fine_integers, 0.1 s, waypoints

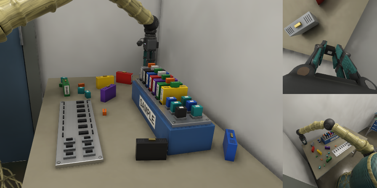R 989 -162 90, 1 0 -100, 45 90 0, 29. Base. Camera -17 -1094 435, 67 65 -37, 71 -70 5
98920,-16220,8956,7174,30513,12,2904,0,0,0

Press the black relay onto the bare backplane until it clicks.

92835,-18604,11957,9436,30006,-28,113,-58,1,0
